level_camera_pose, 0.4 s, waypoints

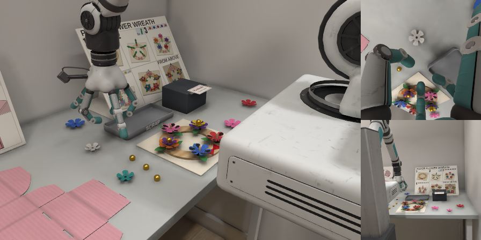R -175 359 713, 0 100 0, 69 0 72, 46, tips 0 -31 133, 112 -36 130, 18 25 133, -18 25 133, -112 -37 130. Base. Camera 442, 1 45 89, 100 -3 0
R456590428500600500569500572046t500500500i500500500m500500500r500500500l500500500 B500500500

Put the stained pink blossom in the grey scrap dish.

R456590428500600500569500572137t500451517i501500499m532544515r468544515l500501500
